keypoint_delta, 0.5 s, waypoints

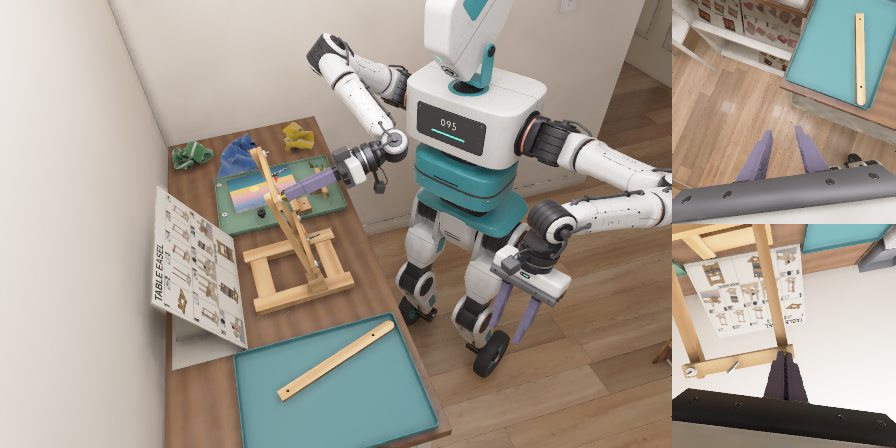R -161 673 817, -93 22 -29, 21 -33 -92, 3. L 274 834 540, -18 97 -18, -70 0 72, 42. Base. Camera 1042, -6 69 72, 100 9 0

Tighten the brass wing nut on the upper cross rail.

R500501500501506503501498497 L500501500 B500500500
